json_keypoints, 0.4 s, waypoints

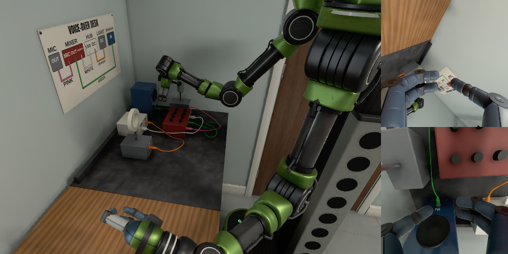R 663 -363 131, 16 -7 -98, -2 100 -7, 39, tips 0 -29 130, 12 28 131, -12 27 131. L 541 449 226, 84 -51 -20, 46 46 75, 19, tips 0 19 130, 12 -17 131, -12 -17 131. Base. Camera 318 755 688, 14 -83 -54, -98 -18 2
{"right": {"points": [643.4, -355.0, 249.7, 663.3, -392.5, 133.6, 662.0, -333.4, 129.4], "thumb": [0.0, -28.8, 130.2], "index": [11.5, 27.7, 130.7], "middle": [-11.5, 27.4, 131.1]}, "left": {"points": [440.4, 509.8, 250.6, 549.8, 457.7, 240.8, 531.8, 439.8, 211.6], "thumb": [0.0, 18.7, 129.8], "index": [11.5, -17.2, 130.6], "middle": [-11.5, -17.3, 131.0]}, "base": [0.0, 0.0, 0.000]}

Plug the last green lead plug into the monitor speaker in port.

{"right": {"points": [593.7, -319.1, 299.6, 616.4, -375.2, 185.3, 614.5, -278.7, 178.5], "thumb": [0.0, -50.7, 144.7], "index": [11.5, 45.9, 144.9], "middle": [-11.5, 46.3, 145.3]}, "left": {"points": [440.8, 510.1, 249.9, 564.4, 472.3, 263.2, 518.0, 425.9, 187.8], "thumb": [0.0, 50.9, 145.9], "index": [11.5, -46.8, 145.6], "middle": [-11.5, -46.8, 146.0]}, "base": [-0.1, -0.4, 0.000]}
